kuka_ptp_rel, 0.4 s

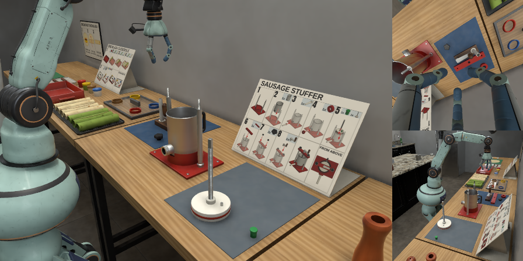R joints -11 16 75 -2 81 -18, 501 95 339, 0 0 -100, 87 49 0, 46, tips 0 -31 147, 27 15 147, -27 15 147. Torso joints 277. Base. Camera -172 -1014 566, 56 73 -40, 78 -62 -3

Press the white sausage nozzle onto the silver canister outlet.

PTP_REL {A1 -0.03, A2 -0.06, A3 0.07, A4 -0.02, A5 -0.02, A6 0.04}
GRIP(45.4)
SET_base({forward 1.9, left 18.1, turn_left 0.00})
